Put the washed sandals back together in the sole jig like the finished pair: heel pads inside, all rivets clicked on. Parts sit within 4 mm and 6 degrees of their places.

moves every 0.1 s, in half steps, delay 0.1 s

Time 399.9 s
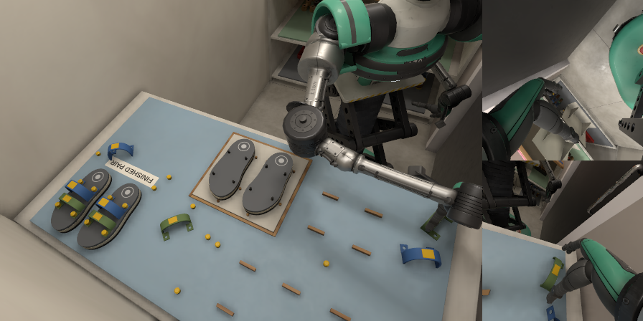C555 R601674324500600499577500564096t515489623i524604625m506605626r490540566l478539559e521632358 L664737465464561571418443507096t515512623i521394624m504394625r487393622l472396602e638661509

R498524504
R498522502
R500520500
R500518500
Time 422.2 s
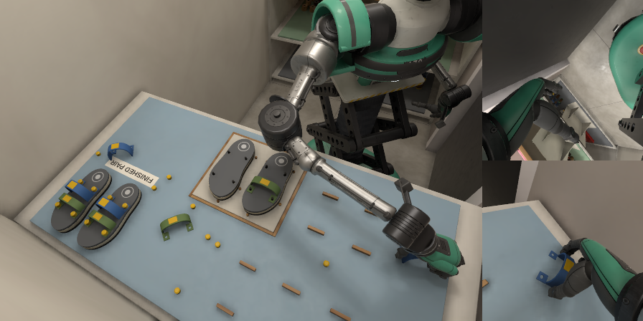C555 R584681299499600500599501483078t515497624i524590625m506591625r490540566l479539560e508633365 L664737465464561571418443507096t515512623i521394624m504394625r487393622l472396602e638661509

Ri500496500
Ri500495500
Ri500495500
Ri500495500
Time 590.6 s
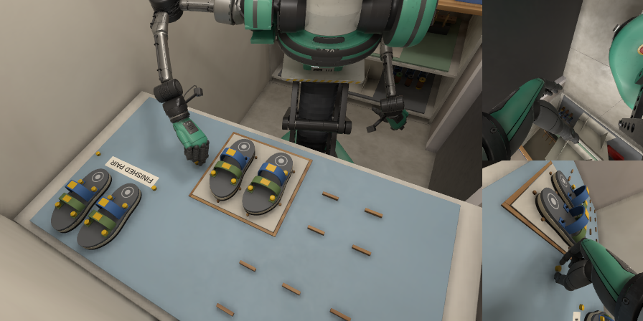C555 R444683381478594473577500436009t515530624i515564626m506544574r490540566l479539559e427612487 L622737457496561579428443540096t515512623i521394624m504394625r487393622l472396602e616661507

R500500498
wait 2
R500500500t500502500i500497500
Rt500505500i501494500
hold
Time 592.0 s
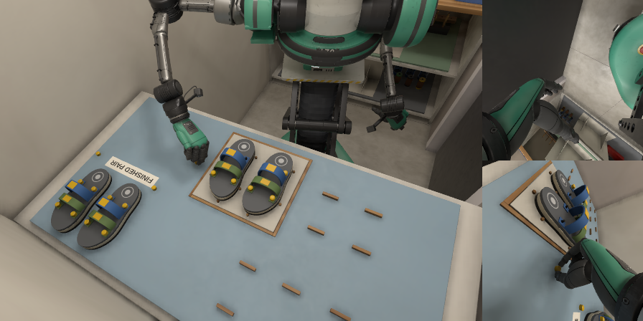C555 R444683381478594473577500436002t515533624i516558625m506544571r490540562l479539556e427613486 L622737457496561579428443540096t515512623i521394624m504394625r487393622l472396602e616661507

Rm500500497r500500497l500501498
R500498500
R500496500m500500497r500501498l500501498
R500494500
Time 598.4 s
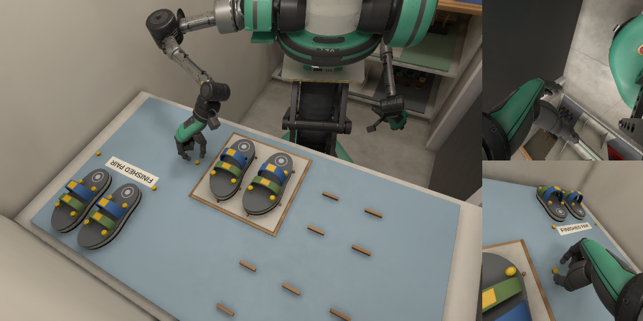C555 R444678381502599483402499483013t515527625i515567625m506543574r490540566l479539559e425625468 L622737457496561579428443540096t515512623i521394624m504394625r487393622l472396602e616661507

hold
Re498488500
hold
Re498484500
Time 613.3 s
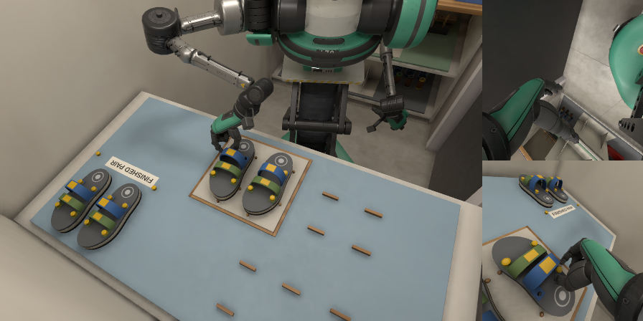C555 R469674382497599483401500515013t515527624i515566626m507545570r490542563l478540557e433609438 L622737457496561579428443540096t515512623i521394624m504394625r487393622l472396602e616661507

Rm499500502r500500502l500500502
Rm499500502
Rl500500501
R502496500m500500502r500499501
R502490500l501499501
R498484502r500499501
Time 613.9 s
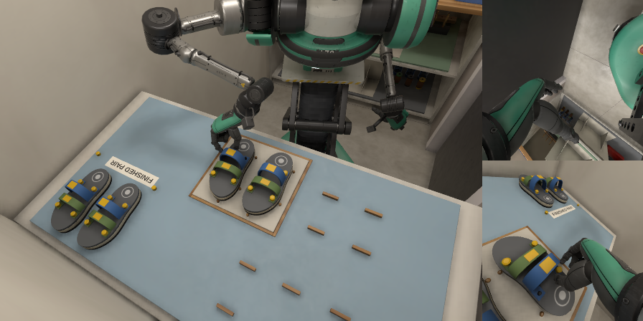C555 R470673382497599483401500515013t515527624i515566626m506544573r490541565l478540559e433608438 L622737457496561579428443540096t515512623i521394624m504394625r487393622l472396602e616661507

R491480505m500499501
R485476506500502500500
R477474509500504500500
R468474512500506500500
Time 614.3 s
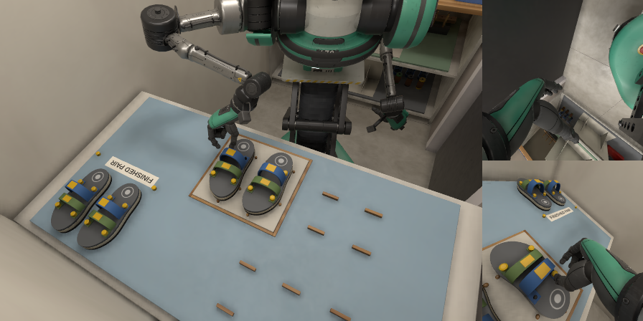C555 R467668384497598483401500516013t515527624i515566626m506543574r490540566l479539560e431608442 L622737457496561579428443540096t515512623i521394624m504394625r487393622l472396602e616661507

R462476516500506500500
R466480514500506500500e490496533
R477484509
R489492505
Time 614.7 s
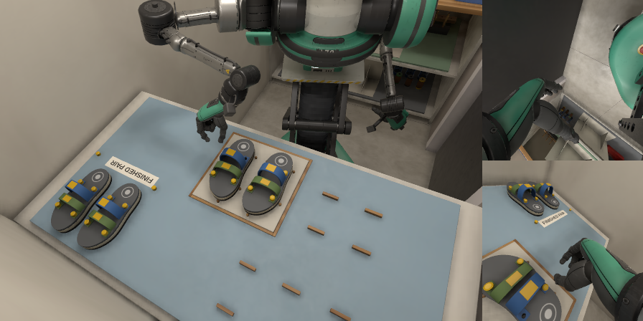C555 R460664386497598483402500520013t515527624i515566626m506543574r490540566l479539560e428607449 L622736457496561579428443540096t515512623i521394624m504394625r487393622l472396602e616661507

hold
hold
R498498498
R496498498 B499501500
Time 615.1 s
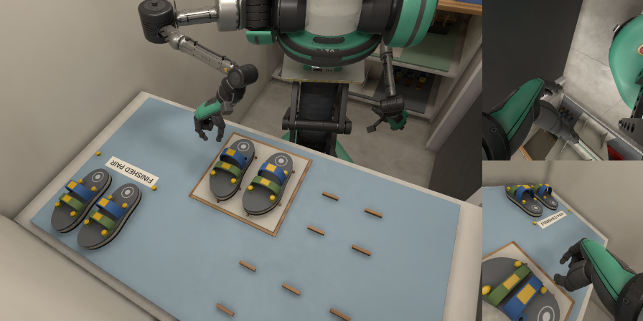C555 R459664386497598483402500520013t515527624i515566626m506543574r490540566l479539560e428608450 L622737457496561579428443540096t515512623i521394624m504394625r487393622l472396602e616661507

R493500495 B497503500
R489500493 B495505500
R485498490 B493507500
R481498488 B492508500
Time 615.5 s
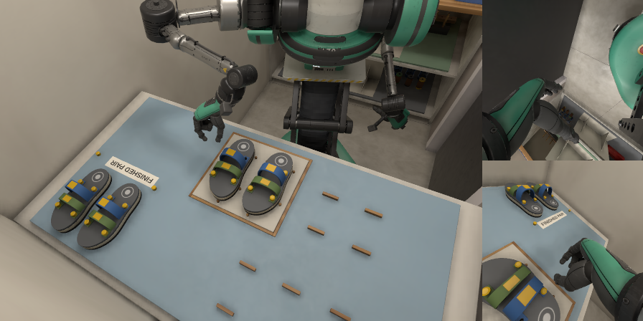C555 R459664386497598483402500520013t515527624i515566626m506543574r490540566l479539560e430608452 L624737458496561579428443540096t515512623i521394624m504394625r487393622l472396602e618661509

R479498487 B491509500
R478500485 B490510500
R476500485 B489511500
R478498485 B490511500
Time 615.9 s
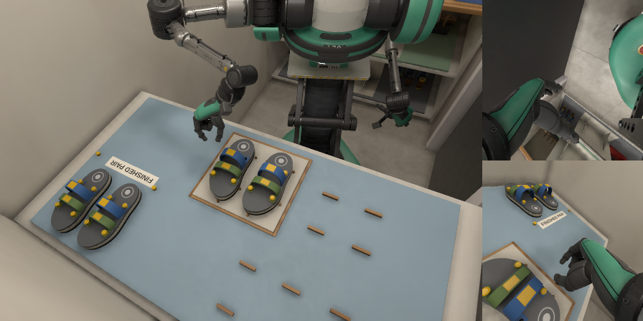C555 R459664386497599483402500520013t515527624i515566626m506543574r490540566l479539560e435608456 L629737462496561579428443540096t515512623i521394624m504394625r487393622l472396602e623661512

R480498485 B490510500
R480500485 B491508500
R481500490 B493507500
R487500492 B495506500
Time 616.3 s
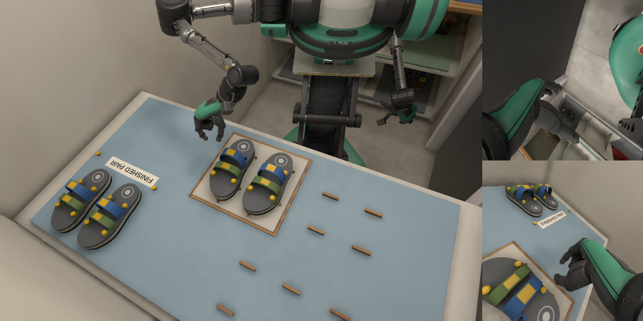C555 R459664387497598483402500520013t515527624i515566626m506543574r490540566l479539560e439609460 L634737465496561579428443540096t515512623i521394624m504394625r487393622l472396602e627661515

R493500493 B496504500
hold
hold
hold
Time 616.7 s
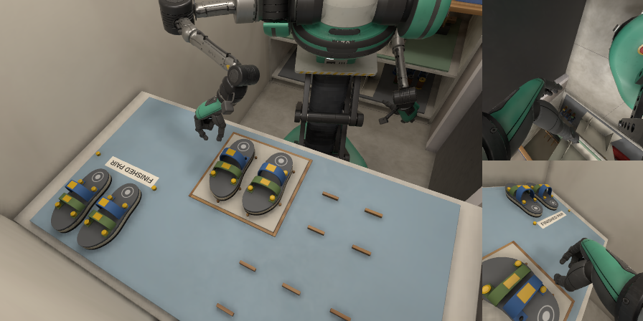C555 R460664387496598483402500520013t515527624i515566626m506543574r490540566l479539560e440609460 L635737466496561579428443540096t515512623i521394624m504394625r487393622l472396602e629661516

hold
hold
hold
R485502490500504500500
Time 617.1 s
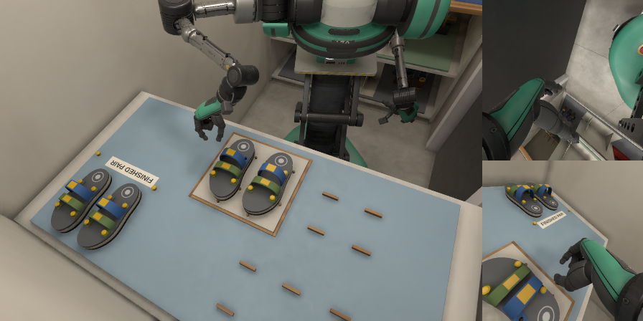C555 R460664387496598483402500520013t515527624i515566626m506543574r490540566l479539560e440609460 L635737466496561579428443540096t515512623i521394624m504394625r487393622l472396602e629661516

R464506480500510500500
R445508469500516500500
R432508464500520500500
R424508459500522500500
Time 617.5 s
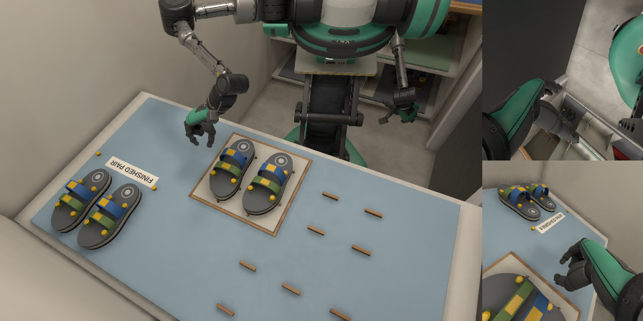C555 R449665381495599484405500530013t515527624i515566626m506543574r490540566l479539560e441609458 L635737466496561579428443540096t515512623i521394624m504394625r487393622l472396602e628661516

R420508458500522500500
R422508459498522502500
R426510459498522502500e515496461
R432516460500520502500e519496458
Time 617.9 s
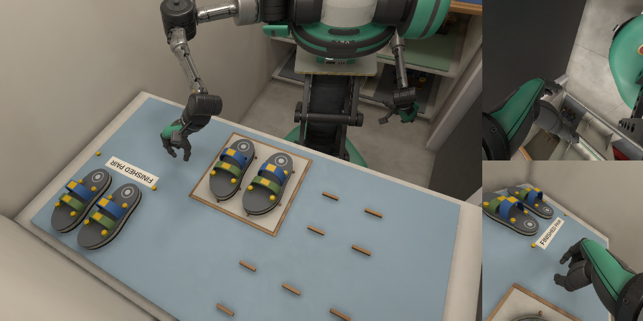C555 R432668372493599485411500546013t515527624i515566626m506543574r490540566l479539560e444609450 L635737466496561579428443540096t515512623i521394624m504394625r487393622l472396602e628661516

R436524462500516502500
R444528465498514502500
R449532468498514502500
R455528468498512502500
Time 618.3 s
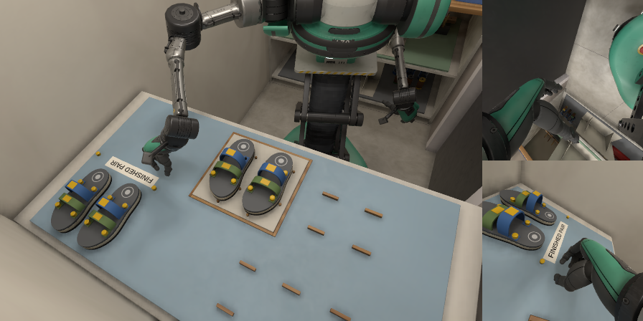C555 R420673364491599486417500556013t515527624i515566626m506543574r490540566l479539560e448611441 L635737466496561579428443540096t515512623i521394624m504394625r487393622l472396602e628661516

R461526473500510500500
R474518481
R485510488
hold
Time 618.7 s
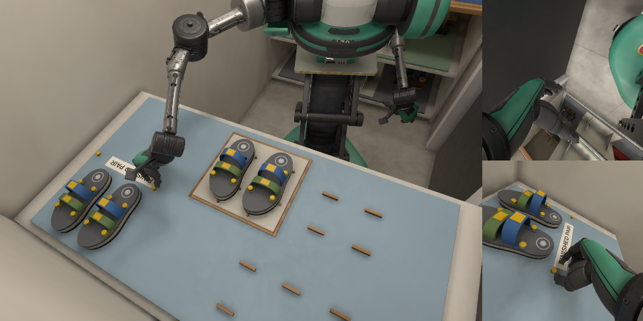C555 R414678360490599486420500559013t515527624i515566626m506543574r490540566l479539560e452614434 L635737465496561579428443540096t515512623i521394624m504394625r487393622l472396602e628661516

R498500500
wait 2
R500504500
R502510498
R502516498
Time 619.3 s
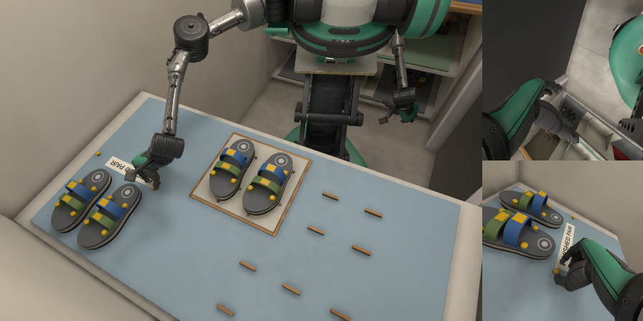C555 R413678360490599486420500559013t515527624i515566626m506543574r490540566l479539560e452615434 L635737466496561579428443540096t515512623i521394624m504394625r487393622l472396602e628661516

R500520498
R500518500
R500514500
R500510502
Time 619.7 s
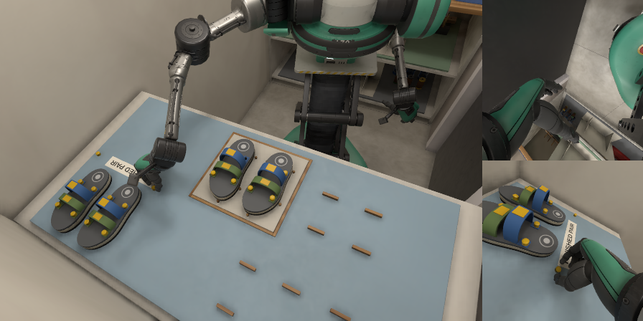C555 R413682360490599486420500559013t515527624i515566626m506543574r490540566l479539560e453617433 L635737465496561579428443540096t515512623i521394624m504394625r487393622l472396602e628661516

R500506502
hold
hold
R500504500t500503499i500497499
R500504498t501509498i501492498m500500498r500500499l500500498
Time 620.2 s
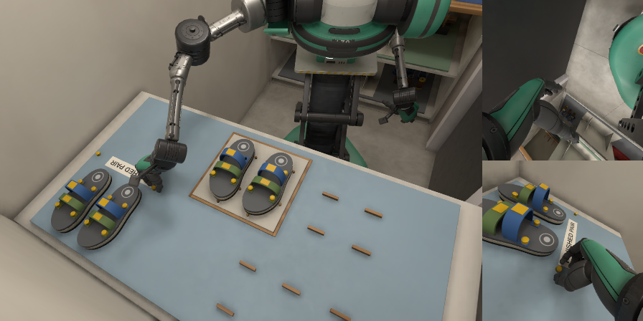C555 R413683360490598486420500559013t515527624i515566625m506543574r490540566l479539560e453617433 L635737466496561579428443540096t515512623i521394624m504394625r487393622l472396602e628661516

Rt501514496i501487496m500500497r500500497
Rt501513497i501489497m500500497l501500497
Rt500506498i501494498m500500497r500500497
Rt500505499i501495499m500500497r500500497l501500497
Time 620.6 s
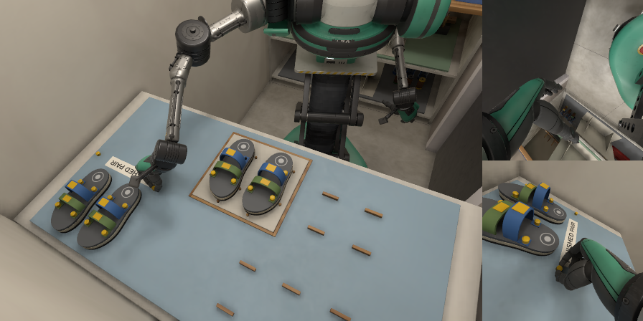C555 R414683360490599486420500559002t516534623i516559624m506543571r490540563l479539557e453617433 L635737466496561579428443540096t515512623i521394624m504394625r487393622l472396602e628661516

Rt500504499i501496499m500500497
Rt500501500i500499500m500500497r500500497l500500498
Rt500500501m500500497l500501498
Rt500501500r500501498
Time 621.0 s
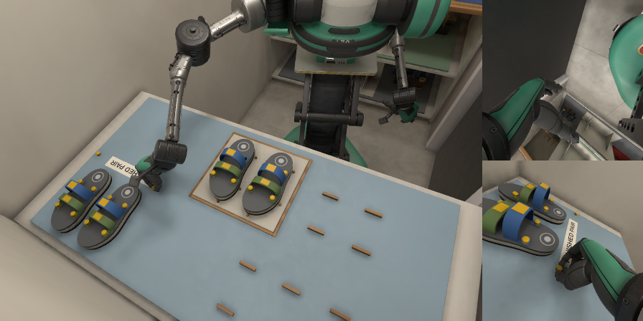C555 R413683360490599486420500559002t516534623i516560624m506543567r490540560l479539554e453617433 L635737466496561579428443540096t515512623i521394624m504394625r487393622l472396602e628661516

Rt500502500i500497500m500501498l500501499
Rt500503499i500496499r500501499l500501499
Rr500501499
Ri501495499
Rt500504499
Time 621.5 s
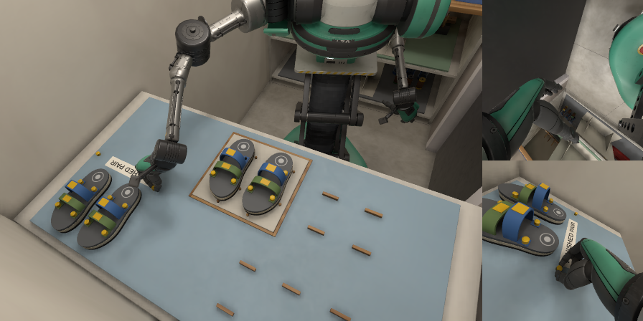C555 R413683360490599486420500559003t516534623i516560624m506544565r490542558l479541552e453617433 L635737466496561579428443540096t515512623i521394624m504394625r487393622l472396602e628661516

hold
R500500498
R500496498
R500492498t500503500i500497499
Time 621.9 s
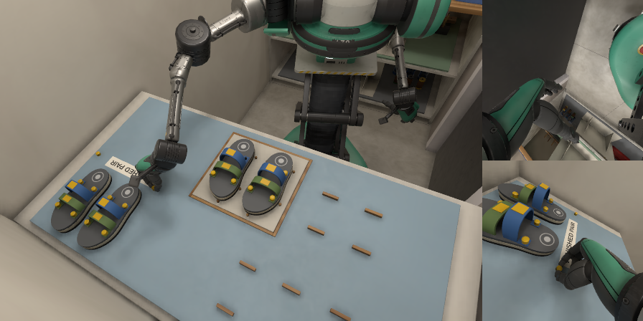C555 R413683360490599486420500559003t516534623i516559625m506544565r490542558l479541552e453617433 L635737466496561579428443540096t515512623i521394624m504394625r487393622l472396602e628661516

R500488500t500501500i500498499m500500501r499500501l500500501
R502490502m500500502
Rt500503500r500500502l500499502
R500498500i500498500m500500502
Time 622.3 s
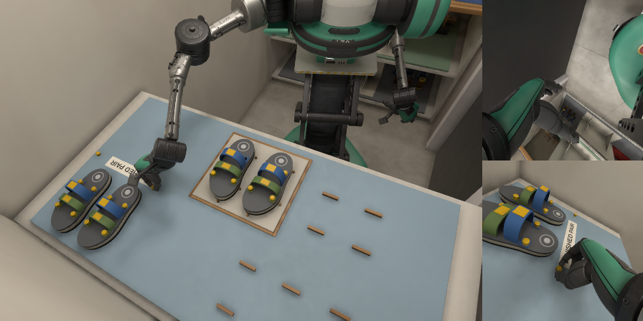C555 R414682360490599486420500559004t515533624i516559624m506544566r490542559l478541553e453616433 L635737466496561579428443540096t515512623i521394624m504394625r487393622l472396602e628661516

hold
Rt500503499
R506496503t500503499i500496499
R513490508500498500500
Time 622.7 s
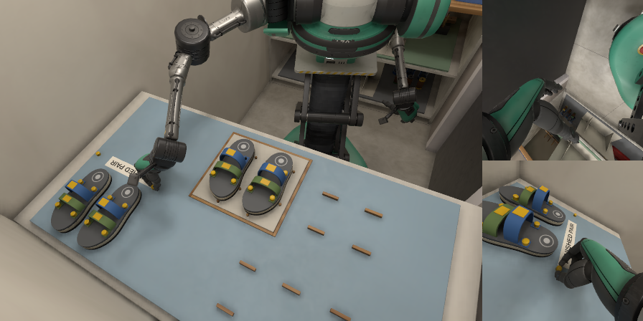C555 R414681360490599486420500559003t515534624i516560625m506544567r490542560l478540554e453616434 L635737466496561579428443540096t515512623i521394624m504394625r487393622l472396602e628661516

R522484515500496500500e483480522
R533482524500494500500
R541482531500490500500
R546480534500488500500
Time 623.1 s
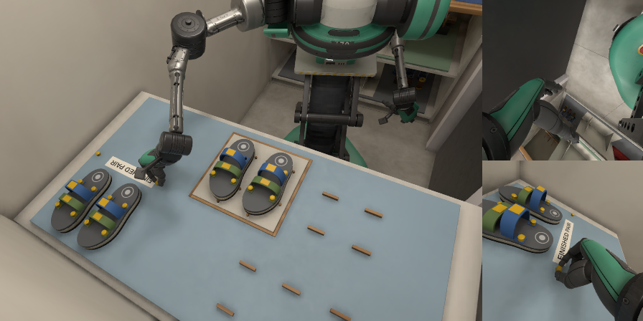C555 R419678363490598486417500556003t515534624i516559625m506544567r490542560l478540554e448613440 L635737465496561579428443540096t515512623i521394624m504394625r487393622l472396602e628661516

R552484538500488500500t501504499i501496499
R558486541500486498500t501505499i501495499
R558488541502486498500i501494498m500500499r500500499l500501499
R558488539502486500500t500506498m500500498
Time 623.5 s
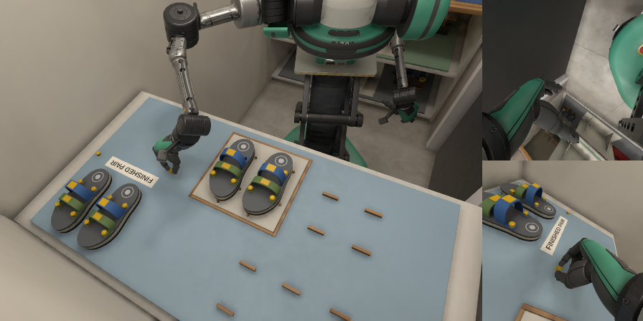C555 R431675372492598484412500548003t516534624i516559625m506544567r490542560l478540554e443611450 L635737466496561579428443540096t515512623i521394624m504394625r487393622l472396602e628661516

R558486539500486500500t500507498i501494498r500501498l500501498
R558486539500486498500m500500498e490494533
R560488539502486498500e493492525
R560490535502486498500
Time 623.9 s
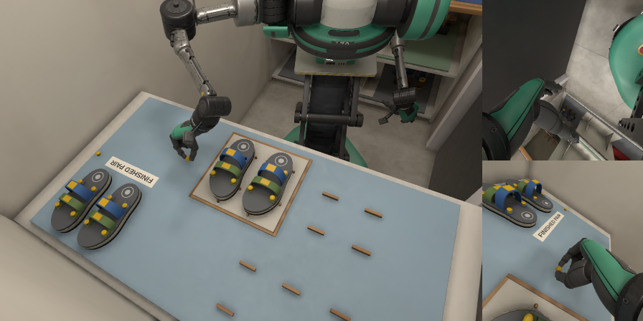C555 R443672380493598483408500538002t515534624i516558625m507544565r490542558l478541552e441610457 L635736465496561579428443540096t515512623i521394624m504394625r487393622l472396602e628661516

R561496531502488500500t501506499i500495499
R561492525500490500500t501507498
R564494522500490498500
R565494516500488498500i501493498
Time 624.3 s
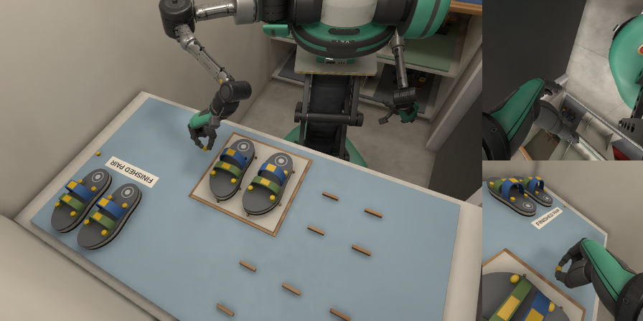C555 R456671386494598483405500530002t515535624i516559625m507544565r490543558l478541552e441611458 L635737465496561579428443540096t515512623i521394624m504394625r487393622l472396602e629661516

R566496504502490500500t501505499i501494498
R563498491502494500500t500502500e518486454
R563498479500496498500t499496502i499504502m500499510r500498508l501498507e522482448
R562498473500496498500t499500501i499501502
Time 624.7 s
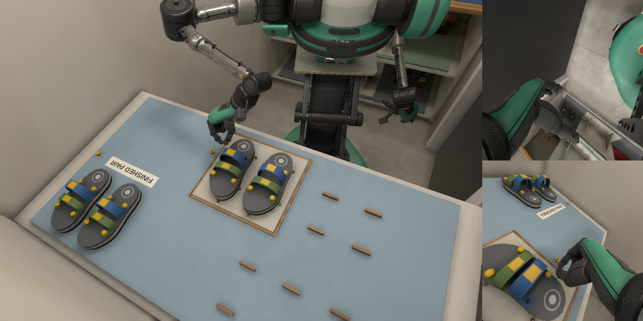C555 R470670386495598483403499524000t516540623i517554624m507544565r490542558l478541552e444608450 L635737466496561579428443540096t515512623i521394624m504394625r487393622l472396602e628661516

R562500471t499501501i500500501
R558500469500498500500t500504500i501495500
R554502466t500504500i501495500
R553504462t500503499i500497499e539490446
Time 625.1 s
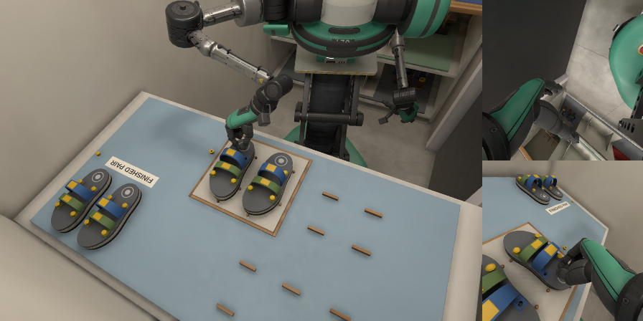C555 R483670380496598483403500522000t515540624i517554626m507543574r490541566l479539559e451608437 L635737466496561579428443540096t515512623i521394624m504394625r487393622l472396602e628661516

R551502462t501508498i501492497m500500497r500500498l500500498e544474449
R547500461t501509498i501491497r500500497e544476455
R538500466t501506499i501497499m500500497l500500497
R529504473t500504499i500501500l500500499
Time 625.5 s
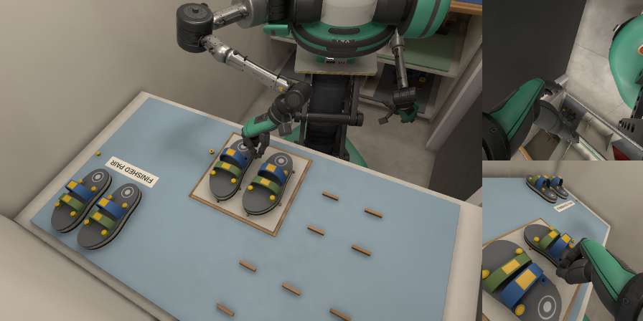C555 R494671372496598483403500522000t515540625i517550625m507543572r490541563l479539557e460604427 L635737466496561579428443540096t515512623i521394624m504394625r487393622l472396602e628661516

R521502478m500500501r500500501l500500501
R512502483r500500502l500500502
R507500491m500500502l500500502
Rm500500502r500500502
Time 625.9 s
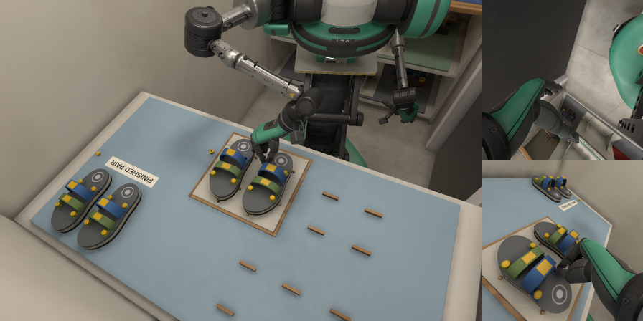C555 R498671367496599483403500522000t514539625i517550625m507543572r490540564l479539558e464605424 L635737465496561579428443540096t515512623i521394624m504394625r487393622l472396602e628661516

Rl500500501
hold
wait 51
Ri500499500
hold
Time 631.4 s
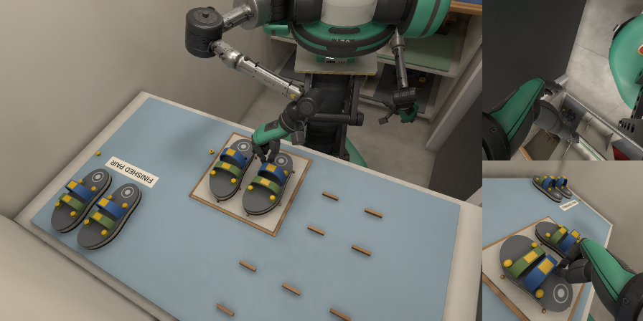C555 R498671367496598483402500522000t514539625i517551625m507543574r490540566l479539559e464605424 L635737466496561579428443540096t515512623i521394624m504394625r487393622l472396602e628661516

Rt501508498i501495499
Rt501510497i501492497m500500497r500500497l500500498
Rl501500497
Rt501510497i501491497m500500497r500500497
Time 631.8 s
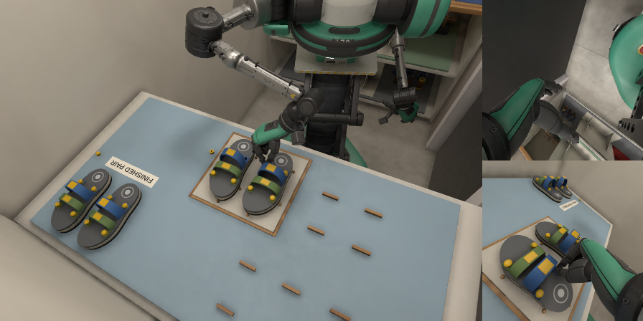C555 R498671367496598483402500522000t514541625i517552626m507543572r490540564l479539558e464605424 L635737466496561579428443540096t515512623i521394624m504394625r487393622l472396602e628661516

Rm500500497r500500498
R500488502500498500500t501506498i501493498m500500499e500482504
R498474502500494500500t501503499i500497499m500500502r500500502l500500501e501466508
R495460505500492500500t501495500i499505500m500500505l500500503e494464515
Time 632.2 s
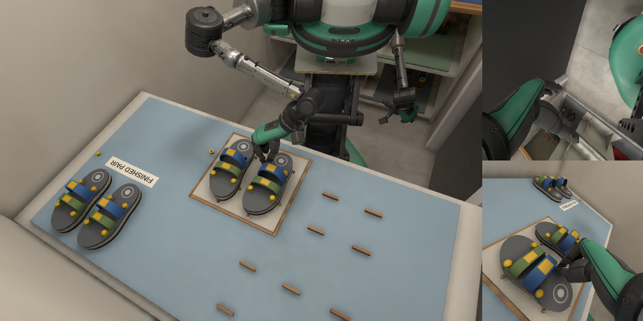C555 R498670368496598483402500521000t514541625i517552626m507543570r490540562l479539556e464601424 L635737466496561579428443540096t515512623i521394624m504394625r487393622l472396602e628661516

R491448509500490500500t501497500i499505500e487466525
R478458514500484500500t501496500i499508501r500500502
R464468516498476500500t500492500i498514501l500500501
R453482521496470500500t500489500i498514500
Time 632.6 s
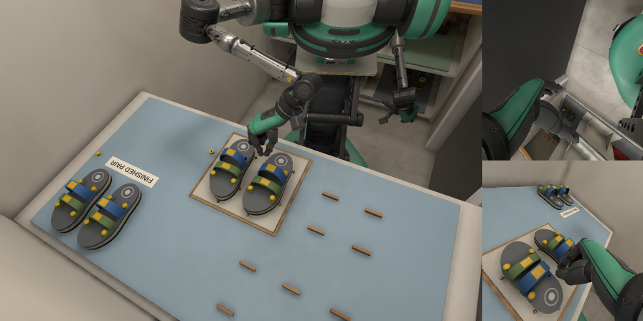C555 R494661369498598482401500511000t515537625i516554626m507543574r490540565l479539559e458596432 L635737466496561579428443540096t515512623i521394624m504394625r487393622l472396602e628661516

R447490524496468500500
R442494527496468500500i500504499
R441494525496468500500
R441496525496468500500
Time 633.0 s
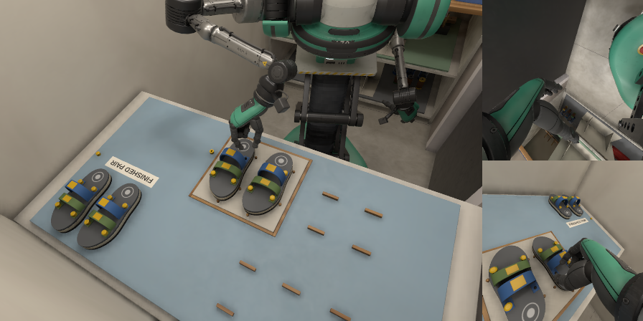C555 R483659375503598479401501487013t515527625i515566626m507543574r490540566l479539560e446600449 L635737466496561579428443540096t515512623i521394624m504394625r487393622l472396602e628661516

R441498525496468500500
R443502523494468499500
R447508522492470499500
R455518523489472495500
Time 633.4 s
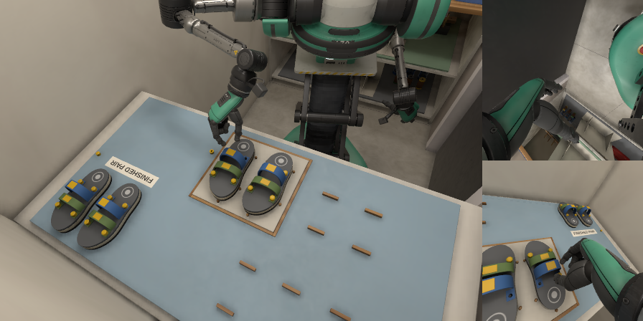C555 R471658379509597477407500464013t515527625i515566626m507543574r490540566l479539560e438610471 L635737466496561579428443540096t515512623i521394624m504394625r487393622l472396602e628661516

R461526526485474490500
R463530526481476490500
R465534524481476490500e518566605
R467536522481476490500e527564596
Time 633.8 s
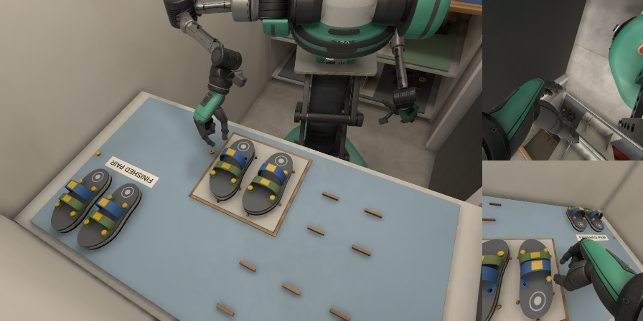C555 R463664384520593469416501447013t515527625i515566626m507543574r490540566l479539560e439623493 L635737466496561579428443540096t515512623i521394624m504394625r487393622l472396602e628661516

R467536520481476488500
R469534521481476488500
R473534521481476490500
R480532516483482490500
